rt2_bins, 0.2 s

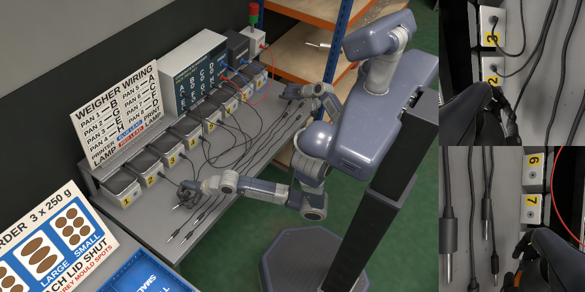R 475 -415 33, 41 -58 -71, 82 57 0, 13, tips 17 27 107, 17 66 108, 7 43 74, -10 40 66, -22 40 60. L 475 368 30, 21 67 -71, -95 30 0, 3, tips 17 -34 106, 18 -59 108, 7 -45 63, -10 -42 56, -22 -42 51. Base. Camera -145 917 1236, 42 -53 -74, -79 -62 -1

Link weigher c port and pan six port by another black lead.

0 128 128 129 128 128 129 220 128 128 128 128 128 128 128 128 128 128 128 128 128 128 128 128 128 128 128 128 128 255 128 128 128 128 128 128 128 128 128 128 128 128 128 128 128 128 128 128
